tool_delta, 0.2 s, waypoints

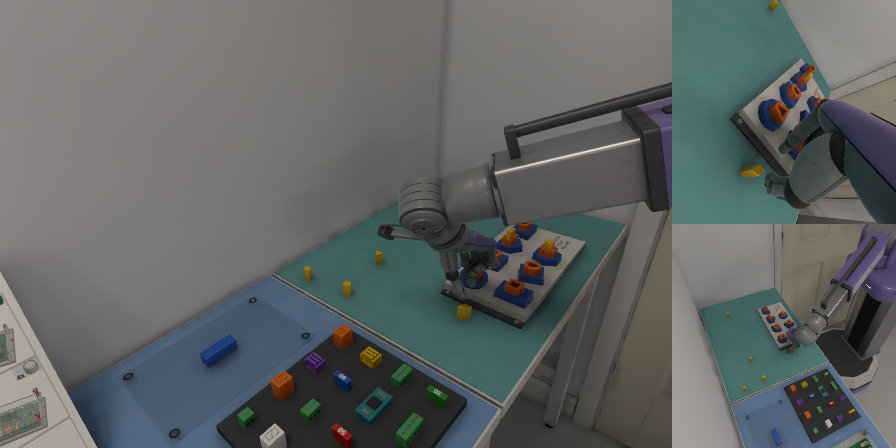R 202 464 605, 20 97 -14, 61 -1 79, 11, tips 15 26 123, 15 68 123, 6 37 87, -8 31 78, -18 32 70. Base. Camera 1272, -3 47 88, 100 6 0

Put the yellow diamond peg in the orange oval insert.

R505496513500498497499t500500500m500500500r500500499l500500500 B500499500
